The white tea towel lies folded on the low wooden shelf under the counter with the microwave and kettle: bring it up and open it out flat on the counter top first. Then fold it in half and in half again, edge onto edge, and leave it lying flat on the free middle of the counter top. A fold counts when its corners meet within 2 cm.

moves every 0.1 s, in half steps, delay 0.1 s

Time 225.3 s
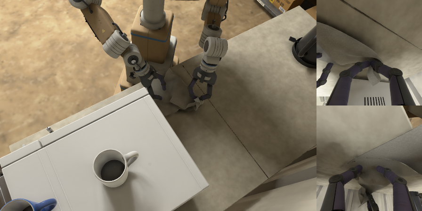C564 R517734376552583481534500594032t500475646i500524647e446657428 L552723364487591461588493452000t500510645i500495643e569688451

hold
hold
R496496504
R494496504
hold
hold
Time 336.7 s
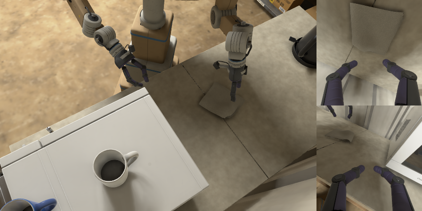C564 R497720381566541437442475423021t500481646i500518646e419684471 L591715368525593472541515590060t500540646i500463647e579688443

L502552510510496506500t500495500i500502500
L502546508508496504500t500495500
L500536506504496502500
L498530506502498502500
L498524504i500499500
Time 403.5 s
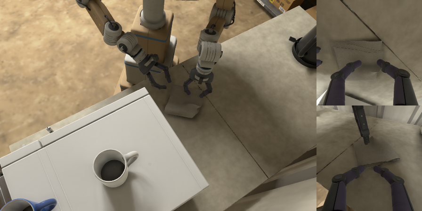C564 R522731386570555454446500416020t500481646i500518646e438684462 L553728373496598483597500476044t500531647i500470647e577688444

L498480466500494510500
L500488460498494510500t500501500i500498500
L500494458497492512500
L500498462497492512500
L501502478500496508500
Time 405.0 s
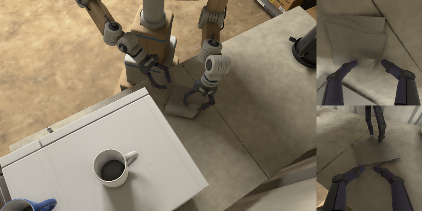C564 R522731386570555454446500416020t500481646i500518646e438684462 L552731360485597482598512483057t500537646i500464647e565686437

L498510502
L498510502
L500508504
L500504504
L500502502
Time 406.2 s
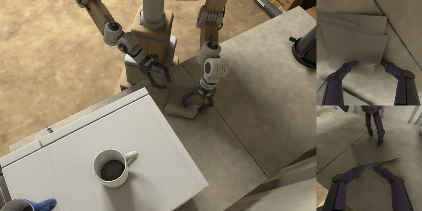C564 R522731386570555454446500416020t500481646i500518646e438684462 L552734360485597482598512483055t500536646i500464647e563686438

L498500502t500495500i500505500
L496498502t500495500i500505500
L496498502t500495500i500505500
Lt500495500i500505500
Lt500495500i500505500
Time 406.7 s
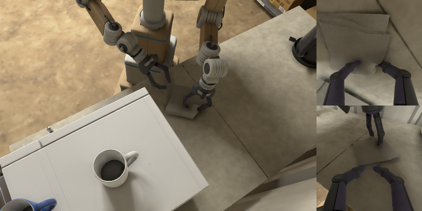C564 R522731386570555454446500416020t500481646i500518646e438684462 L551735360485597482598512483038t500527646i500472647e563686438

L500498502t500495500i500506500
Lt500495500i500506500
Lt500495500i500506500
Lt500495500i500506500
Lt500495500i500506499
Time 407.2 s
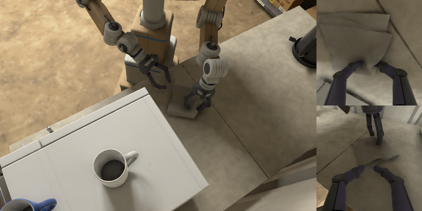C564 R522731386570555454446500416020t500481646i500518646e438684462 L552735360485597482598512483025t500520646i500478647e563686438

Lt500495500i500507499
Lt500494500
Lt500494500i500506500
Lt500494500i500506500
Lt500493499
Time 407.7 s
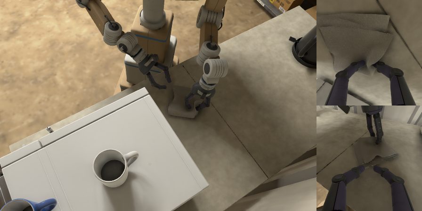C564 R522731386570555454446500416020t500481646i500518646e438684462 L552735360485597482598512483014t500514647i500483647e563686438

Lt500493499i500508499
L500496502t500493499i500503499
Lt500489495i500517493
L498496502t500481490i500530485
L498496502t500475485i500539477
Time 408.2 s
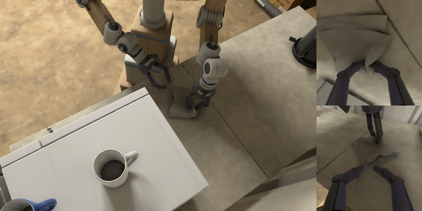C564 R522731386570555454446500416020t500481646i500518646e438684462 L552735360485597482598512483004t500507646i500486647e563686438

Lt500477486
hold
hold
hold
Re492498492
Re481492481
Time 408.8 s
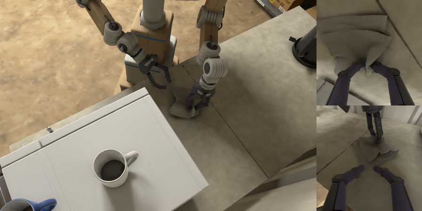C564 R522731386570555454446500416020t500481646i500518646e438684462 L551735360485597482598512483002t500506645i500488647e563686437

Re475488473
Re473486469
R496498496e481486471
R493498488e491488476
R491500472
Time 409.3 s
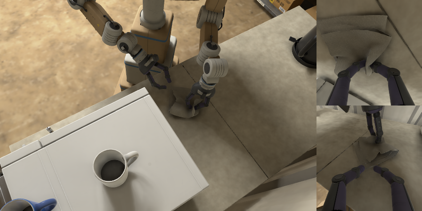C564 R522731386570555454446500416020t500481646i500518646e432682456 L551735360485597482598512483002t500506645i500488647e563686437

R492506456
R498508448
R506512452
R510514462
R511514480
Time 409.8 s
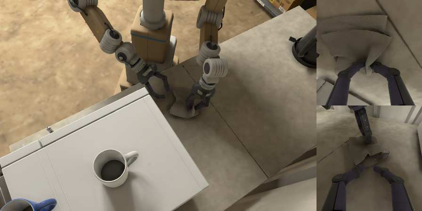C564 R521734375570554455446500416020t500481646i500518646e438677447 L551735360485597482598512483002t500506645i500488647e563686438

R506510494
R502506500
L498494502
L498488502
L500484504
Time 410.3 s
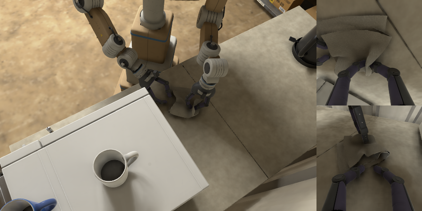C564 R523737371570554454446500416020t500481646i500518646e443674444 L551734360485597482598512483002t500506645i500488647e563686438

L498482508
L495484514
L493486516
L493490518
Rt500500501 L491496520
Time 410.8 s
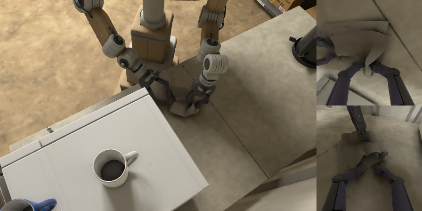C564 R523737371570555454446500416020t500481646i500518646e443674444 L551731362485597482598512483002t500506645i500488647e565687439

L491500520
L493504518
L493506514
L496508510
L498508506
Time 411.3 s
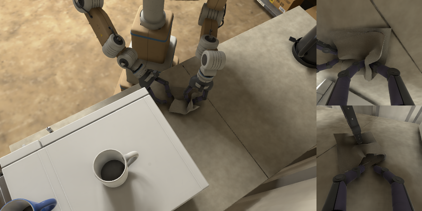C564 R523737371570554454446500416020t500482647i500518646e443674444 L549732366485597482598512483002t500506645i500488647e565687443

L498506504
Rt500500499 L498504504
hold
hold
hold
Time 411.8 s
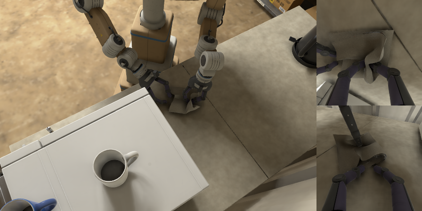C564 R523737371570555455446500416020t500481646i500518646e443674444 L549734367485597482598512483002t500506645i500488647e565688444

Lt500478487i500535479
L500498502t500490493i500523487
Lt500513500i500497498
Rt500500501 L500496502t500523501i500478500
L500496502t500528502i500472501
Lt500521500i500478501
Lt500510500i500490500
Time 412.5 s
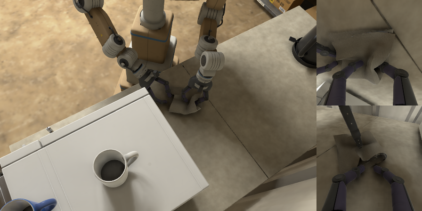C564 R523737371570555454446500416020t500482646i500518646e443674444 L549734367485597482598512483038t500527646i500473646e565688444

hold
hold
L502496502
L504496502
L506498500
L506498500
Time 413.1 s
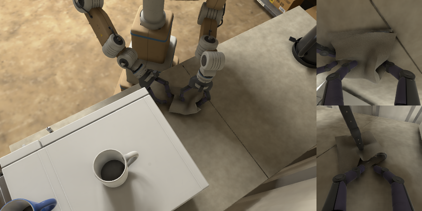C564 R523737371570555454446500416020t500482646i500518646e443674444 L549734367485597482598512483057t500537646i500463646e565688444

L506498500
L504496502
L504496502
Rt500500499 L506498500
L506498500
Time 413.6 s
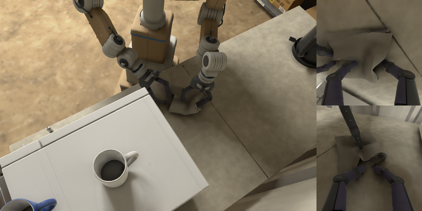C564 R523737371570555455446500416020t500482646i500518646e443674444 L551734366485597482598512483057t500537646i500463646e565688444

L506496500
L506496502
L506498502
L504498502
Rt500500501 L504496500
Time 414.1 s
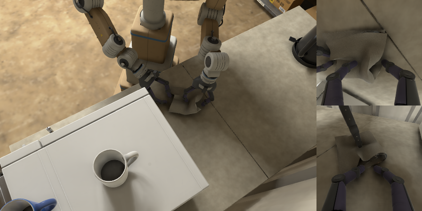C564 R523737371570555454446500416020t500481645i500518646e443674444 L553734366485597482598512483057t500537646i500463646e565687443

L506496500
L506496500
L506498500
L508498500
L508496500
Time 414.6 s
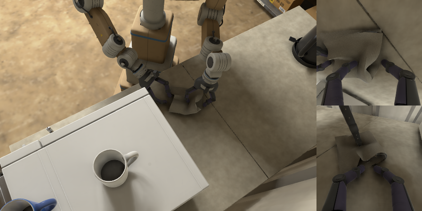C564 R523737371570555454446500416020t500482646i500518646e443674444 L555734366485597482598512483057t500537646i500463646e565687443

L508494500
Rt500499500 L510490500
L510486500
L508478500
L506472502e517500489
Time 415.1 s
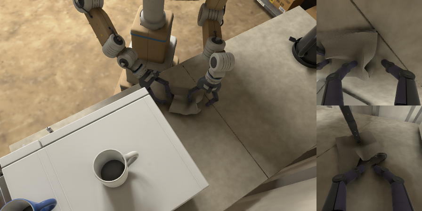C564 R523737371570555454446500416020t500481646i500518646e443674444 L557733365485597482598512483057t500537646i500463646e565687442

L504464502
L502460502
L502458502
L500464502
L498478502
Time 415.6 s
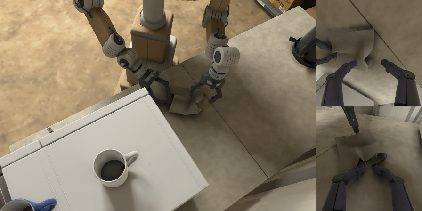C564 R523737371570555454446500416020t500481646i500518646e443674444 L559724365485597482598512483057t500537646i500463646e569687440

L498490502
hold
hold
L506504496497498488500
L510512490495498478500
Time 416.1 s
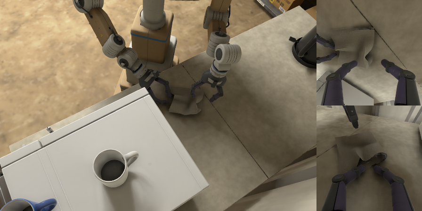C564 R523737371570555454446500416020t500481646i500518646e443674444 L559721365485597482598511483057t500537646i500463646e570687439

L506516492497498476500
Rt500500501 L500516496497498482500
L502516498496498490500
L508516498
L512516497500500500500
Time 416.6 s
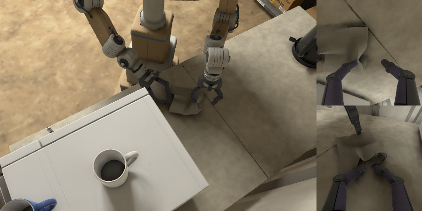C564 R523737371570555454446500416020t500482646i500518646e443674444 L561726363502598479599495485057t500537646i500463646e580687437

L514518495
Rt500499500 L512518495
L510516496
L508514496
L506512496
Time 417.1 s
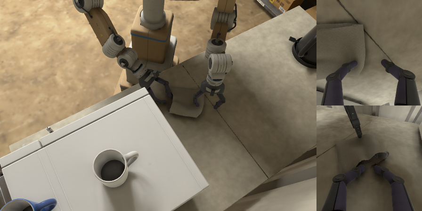C564 R523737371570555454446500416020t500481646i500518646e443674444 L565732361502598479599495485058t500537646i500463646e577687438

L504510498
L502506500
Rt500500499 Li500501500
L500496502
L500490502
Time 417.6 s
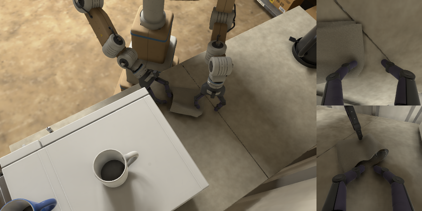C564 R523737371570555454446500416020t500481646i500518646e443674444 L566734360502598479599495485058t500537646i500463646e576687438

L500482502
L498470502
Rt500500501 L498460504
L496454508
L496454510
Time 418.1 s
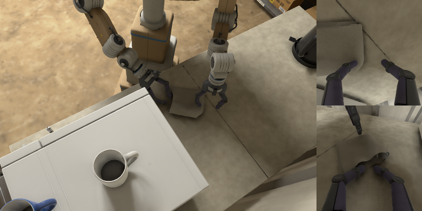C564 R523737371570555454446500416020t500481646i500518646e443674444 L566728360502598478599495485057t500538646i500464646e578687437

L496470508
hold
Rt500499500
hold
L496496502
R498494504e494496494 L488492499498500496500
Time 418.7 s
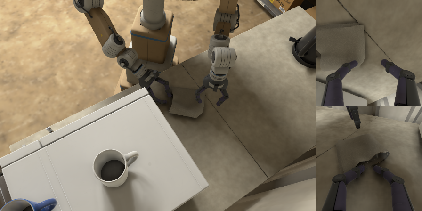C564 R523737371570555454446500416020t500481646i500518646e443674444 L565723361502598479599495485057t500538646i500464646e580686436

R496486504 L476488495496500492500
R492478510 L452486498496500490500
R487474519 L432486501496500490500
R486476533 L420490504496502490500
R490482540 L422494504494502490500
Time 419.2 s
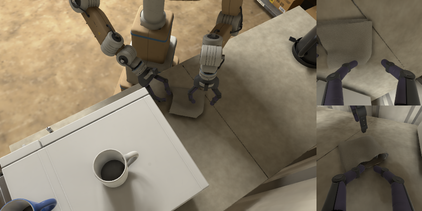C564 R521734373570555454446500416020t500481646i500518646e438676446 L556721360509597476598487485057t500538646i500464646e582684430

R498486542 L434500503494500490500
R502490538 L450504504496500492500
R501494528 L468504503
R501496518 L484504501
R500498508 L494502502
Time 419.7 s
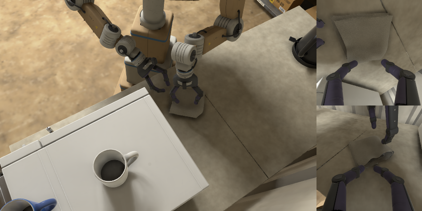C564 R520731382570555454446500416020t500481646i500518646e432680453 L541722360517595473597478486057t500538646i500464646e579681422

hold
hold
hold
R500496502e496494490
Re491490484
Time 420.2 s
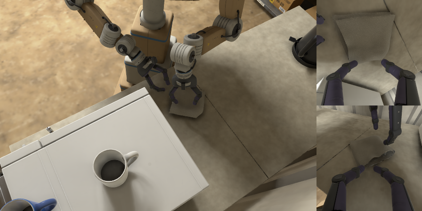C564 R520731383570555454446500416020t500481646i500518646e432680454 L540723360516595473597479485057t500538646i500464646e578681422

Re489486479
R504498500
R512498495
R523500489
R531502483
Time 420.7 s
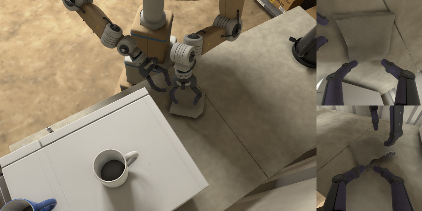C564 R522731382570555454446500416020t500481646i500518646e431678450 L540723360516595473597479485057t500538646i500464646e578681422

R529506483
R523510487
R514514493
R506516500
R500514504 L498500502
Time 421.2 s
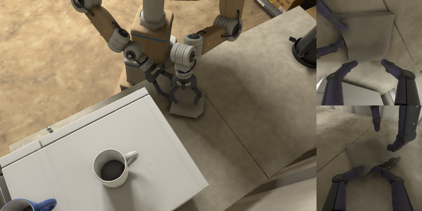C564 R529734378570555454446500416020t500481646i500518646e441676447 L541723360516595473597479485057t500538646i500464646e578681422

R498508504 L496508500
R498504502 L496512498
Rt500501500 L494510496
L494510494
L492510490
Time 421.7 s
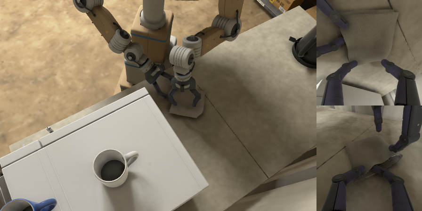C564 R529736378570554454446500416020t500481646i500518646e442676447 L540726359516595473597479485057t500538646i500464646e577681422

L493512488
L491514486
L491516486
L493516486
L495514488
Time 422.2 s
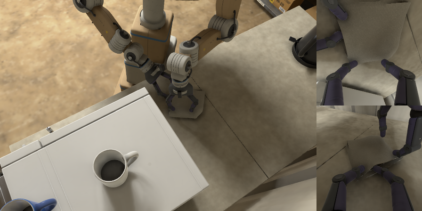C564 R529736378570554454446500416020t500481646i500518646e442676447 L538730355516595473597479485057t500538646i500464646e574681421

L496510492
L496506496
hold
L498494502i500499500
L500488502
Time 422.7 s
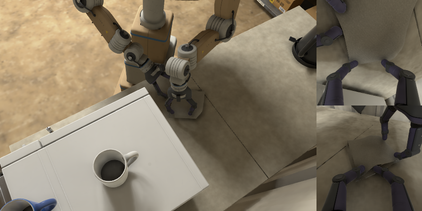C564 R529736378570554454446500416020t500482646i500518646e442676447 L537733353516595473597479485056t500538646i500465646e571680420

L502480502i500498501
L504470504
Rt500499500 L512462511
L525458519500498500500i500501500
R498500504 L545464528500496502500
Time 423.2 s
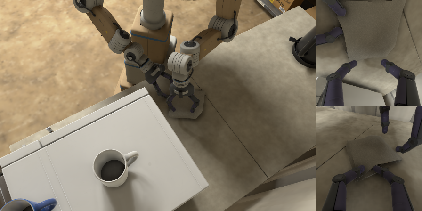C564 R529736378571554454446500416020t500481646i500518646e442676447 L539726354516595473597479485058t500538646i500463647e573680420

L566476535502496502500e551510526
L580490540502496502500
Rt500500501 L586502544502496502500
L580510542500496502500
L562514535500496500500
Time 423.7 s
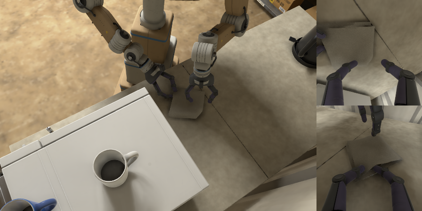C564 R529736378570554454446500416020t500482646i500518646e442676447 L556723362514595474598482488057t500538646i500463647e587683430

L539512524500496500500
L516504511
Rt500498500
hold
hold
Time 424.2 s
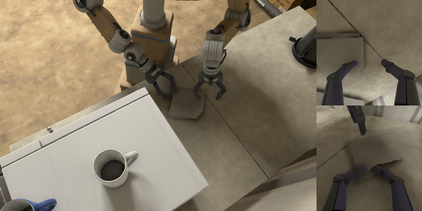C564 R529736378571554454446500416020t500482646i500518646e442676447 L565725367514596474598483490057t500538646i500463647e592685438

hold
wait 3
R498494504 L499502516
R498488504 L501510530
R496480506 L504516538
R492470508t500501500 L506522538
